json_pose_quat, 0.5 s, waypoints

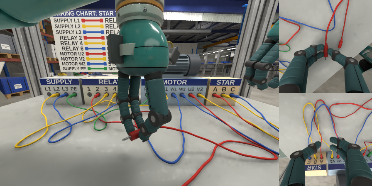R 444 -309 147, 22 0 -97, 0 100 0, 22, tips 0 -20 146, 12 19 147, -12 19 147. L 348 2 85, -2 0 -100, -84 -54 1, 7, tips 0 13 145, 12 -11 146, -12 -11 146. Base. Head 0 15. Camera 202 2 183, 97 0 -26, 0 -100 0
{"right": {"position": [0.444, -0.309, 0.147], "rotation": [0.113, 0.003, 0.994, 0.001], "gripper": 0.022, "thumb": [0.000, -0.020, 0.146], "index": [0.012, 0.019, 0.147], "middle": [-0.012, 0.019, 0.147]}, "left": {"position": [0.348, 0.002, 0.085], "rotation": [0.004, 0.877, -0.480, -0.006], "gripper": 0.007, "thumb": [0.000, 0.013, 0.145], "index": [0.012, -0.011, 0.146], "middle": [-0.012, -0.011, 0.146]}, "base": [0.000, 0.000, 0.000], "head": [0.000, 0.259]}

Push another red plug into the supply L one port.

{"right": {"position": [0.441, -0.311, 0.148], "rotation": [0.114, 0.003, 0.993, 0.002], "thumb": [0.000, -0.021, 0.145]}, "left": {"position": [0.345, 0.000, 0.086], "rotation": [0.003, 0.877, -0.480, -0.005], "gripper": 0.000, "thumb": [0.000, 0.003, 0.140], "index": [0.012, -0.004, 0.143], "middle": [-0.012, -0.004, 0.143]}, "base": [0.011, 0.006, 0.000]}
